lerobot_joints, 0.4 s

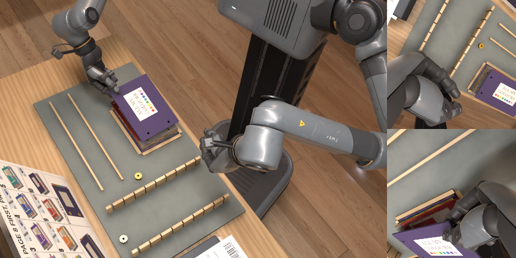R joints -12 69 -8 117 100 -73 105, 393 -261 100, -7 96 -27, -2 -27 -96, 0, tips 16 40 124, 24 54 125, 6 54 124, -14 43 56. L joints 30 57 -23 125 99 -91 111, 432 85 257, -50 -79 -36, -34 -20 92, 5, tips 17 -36 124, 24 -58 124, 6 -58 124, -14 -58 121. Torso joints 731. Camera 903 357 1091, -47 -31 -83, -63 77 6
{"right_j1.pos": -11.7, "right_j2.pos": 68.7, "right_j3.pos": -7.6, "right_j4.pos": 117.5, "right_j5.pos": 99.7, "right_j6.pos": -73.2, "right_j7.pos": 104.5, "right_grip.pos": 0, "right_thumb_x.pos": 16.0, "right_thumb_y.pos": 40.2, "right_thumb_z.pos": 123.5, "right_index_x.pos": 24.1, "right_index_y.pos": 54.2, "right_index_z.pos": 124.7, "right_middle_x.pos": 5.6, "right_middle_y.pos": 54.0, "right_middle_z.pos": 123.8, "right_ring_x.pos": -13.6, "right_ring_y.pos": 43.1, "right_ring_z.pos": 56.0, "left_j1.pos": 29.7, "left_j2.pos": 57.2, "left_j3.pos": -23.4, "left_j4.pos": 124.5, "left_j5.pos": 98.8, "left_j6.pos": -91.3, "left_j7.pos": 111.1, "left_grip.pos": 6, "left_thumb_x.pos": 16.7, "left_thumb_y.pos": -35.8, "left_thumb_z.pos": 123.6, "left_index_x.pos": 24.5, "left_index_y.pos": -57.6, "left_index_z.pos": 124.3, "left_middle_x.pos": 5.6, "left_middle_y.pos": -57.9, "left_middle_z.pos": 124.5, "left_ring_x.pos": -13.5, "left_ring_y.pos": -57.9, "left_ring_z.pos": 121.3, "t1.pos": 731.1}

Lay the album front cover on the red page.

{"right_j1.pos": -12.6, "right_j2.pos": 68.0, "right_j3.pos": -7.5, "right_j4.pos": 117.3, "right_j5.pos": 99.9, "right_j6.pos": -72.1, "right_j7.pos": 104.7, "right_grip.pos": 0, "right_thumb_x.pos": 22.7, "right_thumb_y.pos": 73.3, "right_thumb_z.pos": 106.4, "right_index_x.pos": 22.2, "right_index_y.pos": 35.7, "right_index_z.pos": 115.9, "right_middle_x.pos": 5.6, "right_middle_y.pos": 39.6, "right_middle_z.pos": 115.7, "right_ring_x.pos": -13.5, "right_ring_y.pos": 43.1, "right_ring_z.pos": 56.0, "left_j1.pos": 29.7, "left_j2.pos": 57.2, "left_j3.pos": -23.4, "left_j4.pos": 124.5, "left_j5.pos": 98.8, "left_j6.pos": -91.3, "left_j7.pos": 111.1, "left_grip.pos": 6, "left_thumb_x.pos": 17.3, "left_thumb_y.pos": -36.4, "left_thumb_z.pos": 123.2, "left_index_x.pos": 24.3, "left_index_y.pos": -57.0, "left_index_z.pos": 124.5, "left_middle_x.pos": 5.6, "left_middle_y.pos": -58.0, "left_middle_z.pos": 124.5, "left_ring_x.pos": -13.9, "left_ring_y.pos": -57.8, "left_ring_z.pos": 121.3, "t1.pos": 731.1}
